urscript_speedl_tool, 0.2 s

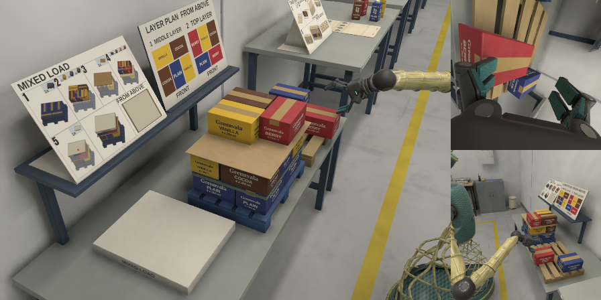R 463 810 1576, -72 57 40, -50 -82 27, 105. Base. Camera 1040, 0 56 83, 100 0 0

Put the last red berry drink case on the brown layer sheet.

speedl(in_tool([-0.006, -0.141, -0.092, -0.66, 0.02, -0.02]), a=5)
rq_move(0)
set_base([0.000, 0.000, 0.00])
